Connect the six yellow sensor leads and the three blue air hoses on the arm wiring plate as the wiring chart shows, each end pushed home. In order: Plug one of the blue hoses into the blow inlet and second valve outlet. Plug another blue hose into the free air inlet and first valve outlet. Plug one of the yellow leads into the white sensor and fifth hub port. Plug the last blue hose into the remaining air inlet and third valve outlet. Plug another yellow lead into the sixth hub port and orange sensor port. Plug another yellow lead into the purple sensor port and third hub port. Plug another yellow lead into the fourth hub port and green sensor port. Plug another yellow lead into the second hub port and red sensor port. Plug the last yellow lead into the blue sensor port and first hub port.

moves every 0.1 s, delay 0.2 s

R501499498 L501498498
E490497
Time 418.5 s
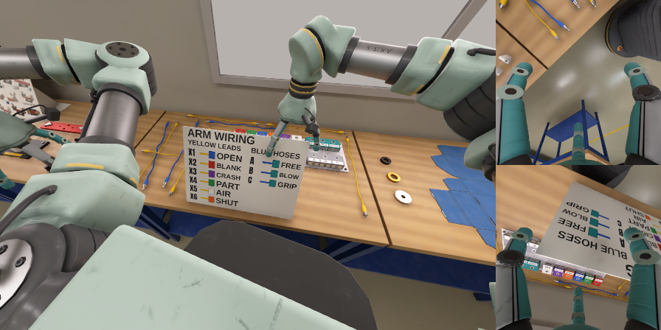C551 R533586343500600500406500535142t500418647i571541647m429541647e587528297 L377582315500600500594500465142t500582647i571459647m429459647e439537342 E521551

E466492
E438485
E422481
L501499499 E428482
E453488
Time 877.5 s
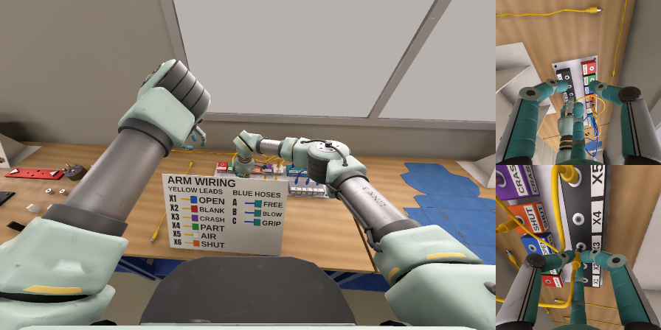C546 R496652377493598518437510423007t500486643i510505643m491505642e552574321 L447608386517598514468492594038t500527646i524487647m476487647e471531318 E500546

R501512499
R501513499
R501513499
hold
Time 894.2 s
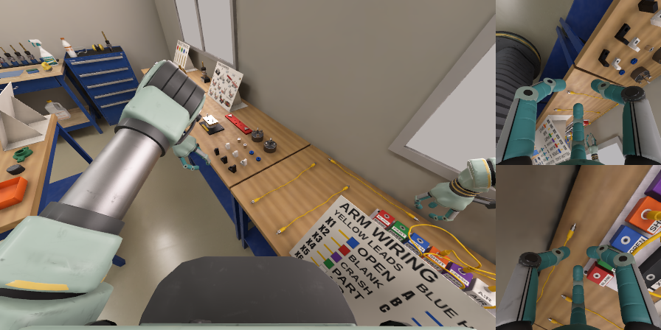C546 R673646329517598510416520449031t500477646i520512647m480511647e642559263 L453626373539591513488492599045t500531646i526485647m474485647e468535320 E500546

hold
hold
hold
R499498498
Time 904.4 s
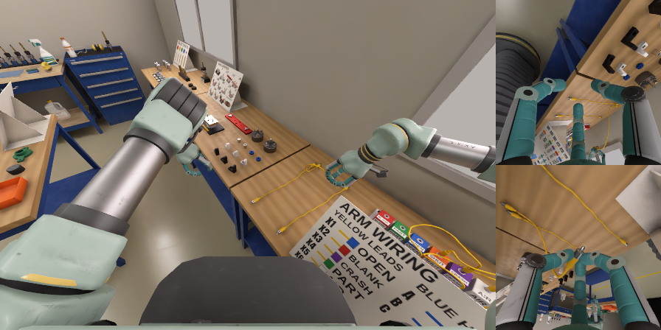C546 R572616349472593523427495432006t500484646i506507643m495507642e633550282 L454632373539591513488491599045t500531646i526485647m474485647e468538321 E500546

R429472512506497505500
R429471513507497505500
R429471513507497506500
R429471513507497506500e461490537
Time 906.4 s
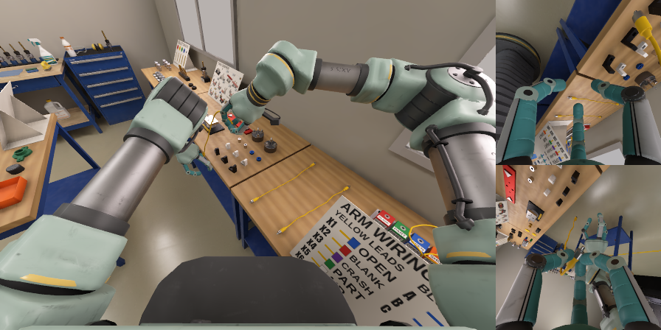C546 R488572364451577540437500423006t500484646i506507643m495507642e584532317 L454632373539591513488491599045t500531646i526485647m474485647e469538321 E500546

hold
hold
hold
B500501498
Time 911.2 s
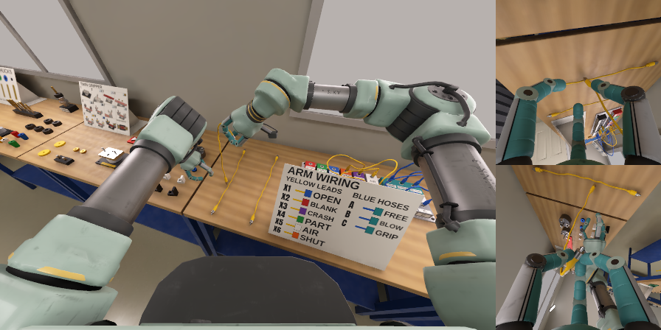C546 R488583364450577540437500422006t500484646i506507643m495507642e584539319 L453643375539591513487492599045t500531646i526485647m474485647e466547322 E500546

hold
L504502499499498499500
L510506501498496498500
L520514504496492497500
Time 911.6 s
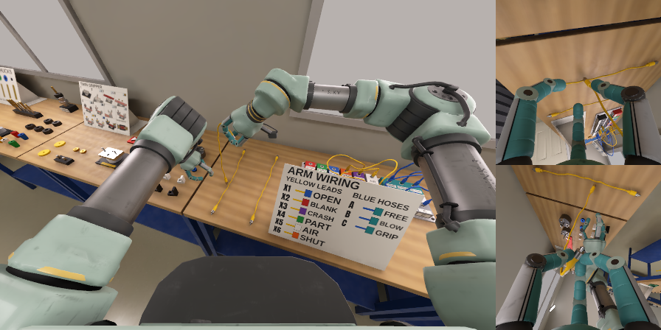C546 R488583364450577540437500422006t500484646i506507643m495507642e584539319 L453643375539591513487492599045t500531646i526485647m474485647e466547322 E500546

L528520506495488496500
L535526508493486496500
L538528509493485496500
L537530508493487496500
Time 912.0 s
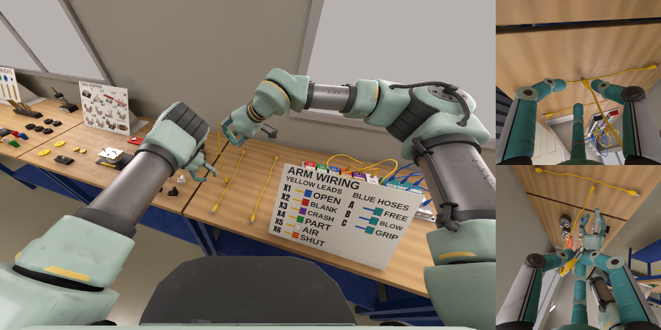C546 R488583364450577540437500422006t500484646i506507643m495507642e584539319 L459648376541590513478496597045t500531646i526485647m474485647e468553322 E500546

L532529507495489497500
L524526505497493497500
L517521504t500497500i496502500m504502500
L510514502499498499500t500489500i490506500m510506500
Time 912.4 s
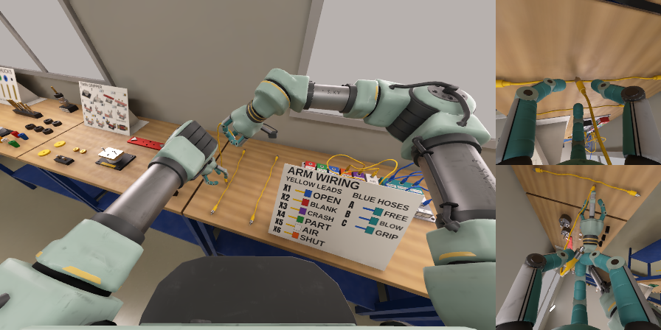C546 R488583364450577540437500422006t500484646i506507643m495507642e584539319 L470657379543590512465505594045t500531646i526485647m474485647e470563321 E500546

L505508501500499500500t500489500
Lt500496500i495503500m505503500
Lt500498500
Lt500494498i492505496m509505496
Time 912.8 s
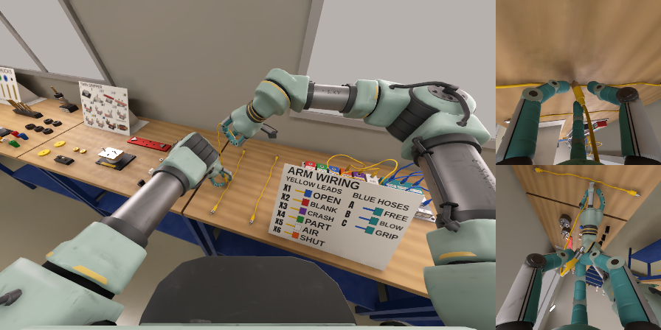C546 R488583364450577540437500422006t500484646i506507643m495507642e584539319 L474662381543589512463506593026t500521646i518490647m482490647e470568320 E500546

Lt500497500i498501500m501501500
Lt500495498i492504497m508505496
Lt500489495i485508492m514508492
Lt500501501i502499501m497498501
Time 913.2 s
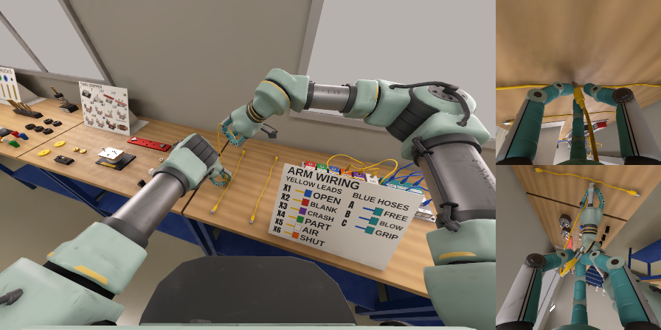C546 R488583364450577540437500422006t500484646i506507643m495507642e584539319 L474663381543589512463506593017t500518646i514492645m487492646e470568320 E500546

Lt500501501i501500501m499499501
Lt500493496i491505495m509505495
Lt500484491i480512487m520512487
Lt500484492i481511487
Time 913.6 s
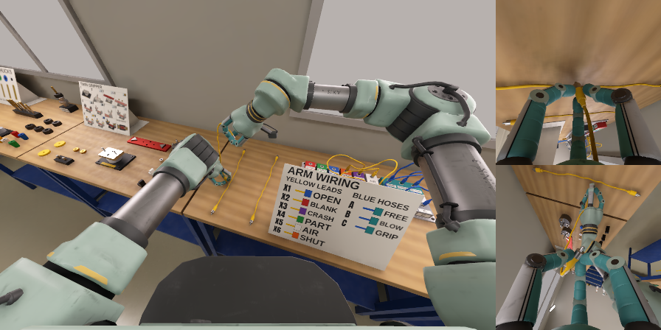C546 R488583364450577540437500422006t500484646i506507643m495507642e584539319 L474663381543589512463506593013t500517646i512493645m488493645e470568320 E500546

Lt500483491i479512485m520513485
Lt500475484i471517475m529517475
Lt500474483i470517473m530518473
hold
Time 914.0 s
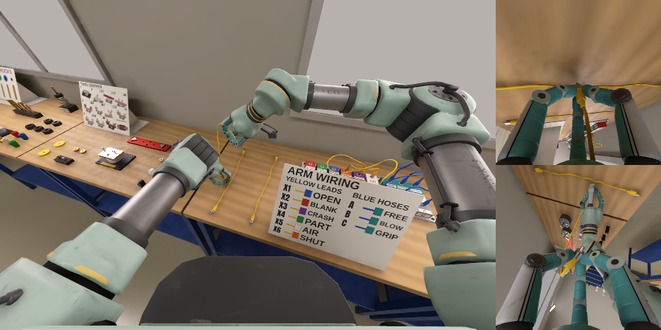C546 R488583364450577540437500422006t500484646i506507643m495507642e584539319 L474663381543589512463506593007t500514644i509495644m491494643e470568320 E500546

Li471517473m529519474
Li471518473
hold
hold
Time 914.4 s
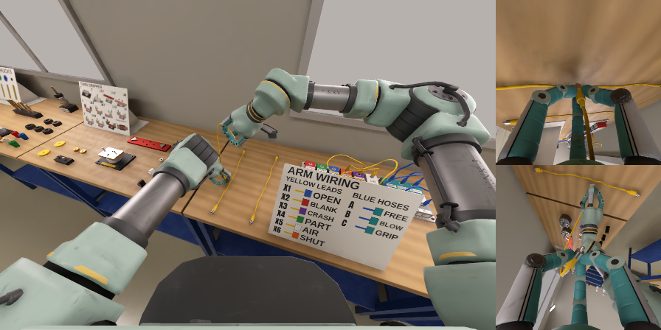C546 R488583364450577540437500422006t500484646i506507643m495507642e584539319 L474663381543589512463506593007t500514644i509495643m492494643e470568320 E500546

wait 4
L499498497
hold
Lm528520474
hold
hold
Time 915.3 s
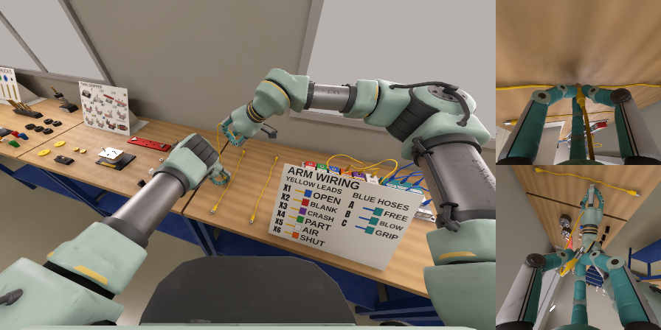C546 R488583364450577540437500422006t500484646i506507643m495507642e584539319 L474663380543589512463506593007t500514644i509495643m492494643e470568320 E500546

Le493501501
hold
Le488497503
R500500498 L499497499
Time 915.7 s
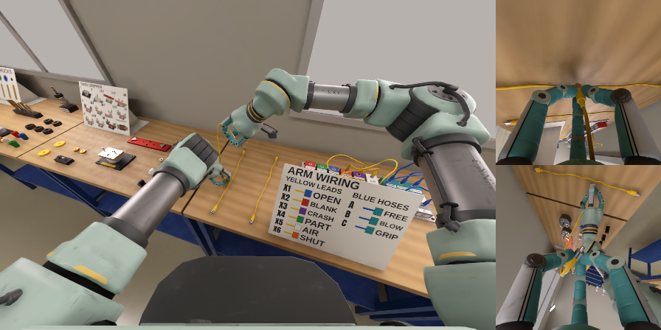C546 R488583364450577540437500422006t500484646i506507643m495507642e584539319 L474663380543589512463506593007t500514644i509495643m492494643e469567321 E500546

R499504498 L496493497500501501500e487490504
R497511498 L493487495501502502500
R494522498 L486477492501504504500
R491534497 L479466489501506507500
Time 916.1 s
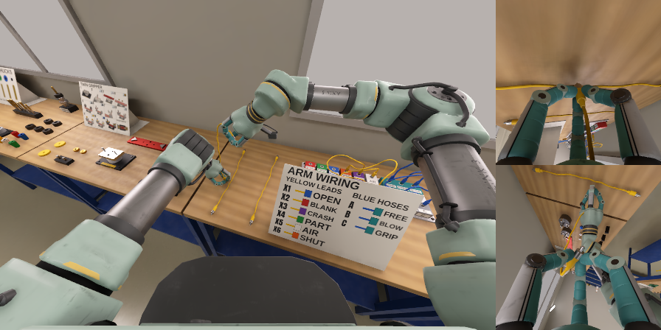C546 R488585364450577540437500422006t500484646i506507643m495507642e584540319 L473662380543590512463505593007t500514644i509495643m492494643e467563322 E500546

R489546496 L471455485501508509500
R487556495 L465446482502509511500
R486562495e486542505 L461441480502510512500
R485564495e484542504 L460438480501511512500m527521474
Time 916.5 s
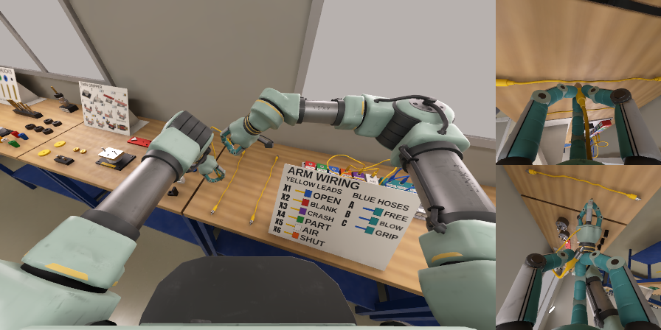C546 R484600364450577540437500422006t500484646i506507643m495507642e582548320 L463648376534593510471500596007t500514644i509495643m492494643e470550322 E500546

R484564496 L462439481500511512500
R481563497 L466440482499510512500e504457490
R479561500 L473443484498508511500
R476557504 L479444487498505510500
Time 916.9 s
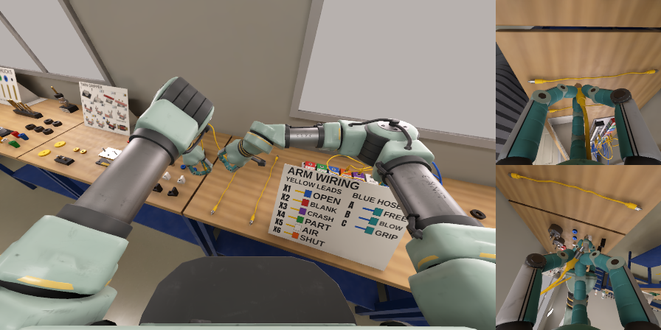C546 R480617363450577540437500422006t500484646i506507643m495507642e577561322 L453632371525597508481497598007t500514644i509495643m491495643e472534319 E500546

R474555507 L487448490498503509500
R471553509e462538496 L493450492497501508500
R470552509e459536495 L496451493497500508500e507474488
R470551510e456534493 L497452493497499507500e501471488
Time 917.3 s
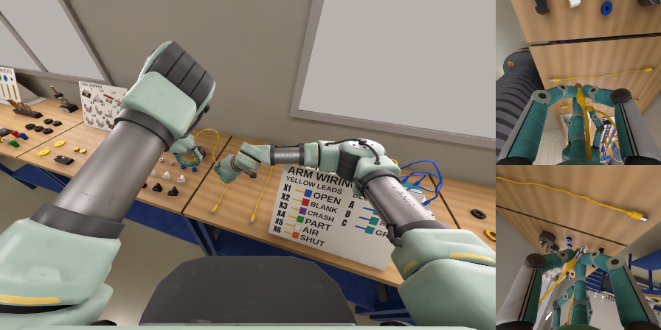C546 R471637366450577540437500422006t500484646i506507643m495507642e567574321 L447614368514599505485497599007t500514644i509495643m491495643e476523315 E500546

R470551510 L498464494498500506500e497477491
R471549510 L498478496
R479536507 Lt500474482i472518474
R488521504
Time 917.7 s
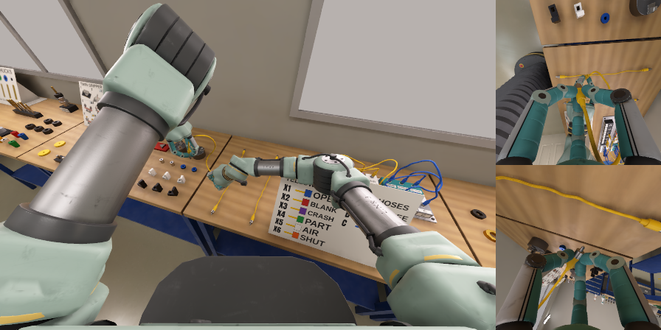C546 R463651369450577540438500422006t500484646i506507643m495507642e554585319 L446604367508600503485498599007t500514644i509495643m491495643e477514311 E500546

R496507501
hold
L502498498
hold
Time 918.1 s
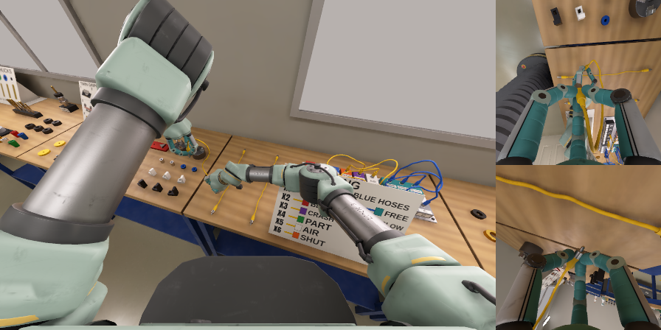C546 R460657370450577540437500422006t500484646i506507643m495507642e549588317 L446603367508600503486498599007t500514644i509495643m491495643e477514310 E500546

hold
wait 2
L501499499
hold
hold
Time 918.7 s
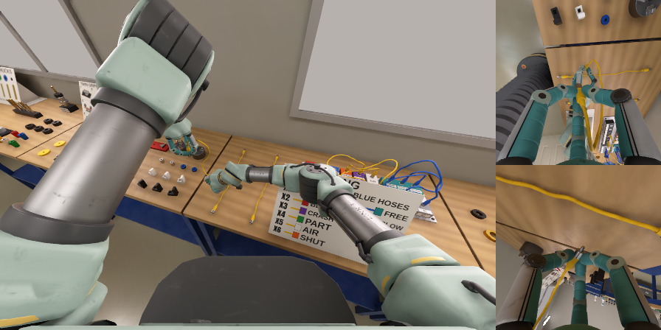C546 R460657370450577540437500422006t500484646i506507643m495507642e549588317 L446603367508600503486498599007t500514644i509495643m491495643e477514310 E500546

L501499498e495501503
Le489496502
Le483492502
hold
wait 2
